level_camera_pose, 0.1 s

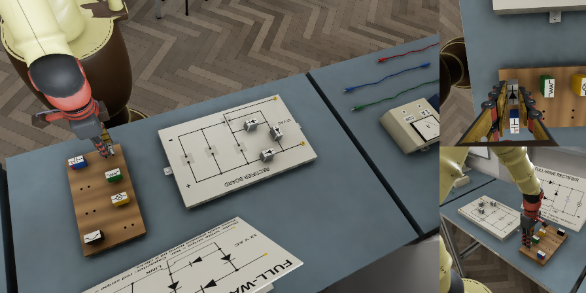R -248 664 332, 0 100 1, 39 1 -92, 19. Camera 743, 8 88 46, 100 -9 0
R438666333500600501539501408019

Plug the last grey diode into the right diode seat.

R444657334500600501530501404000
